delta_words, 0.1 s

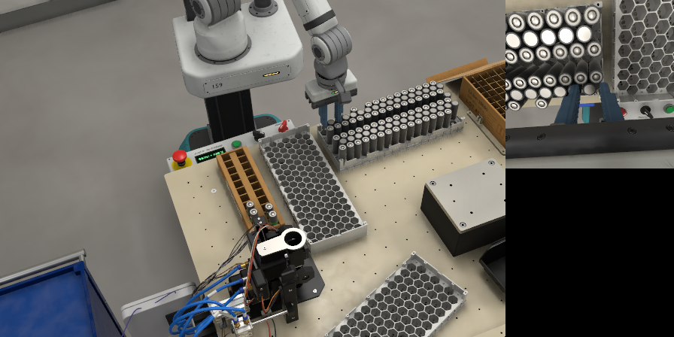R 88 1063 1054, 0 100 0, -94 0 -34, 26. Camera 1144, -7 76 65, 100 9 0

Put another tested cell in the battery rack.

R up 8 near 1
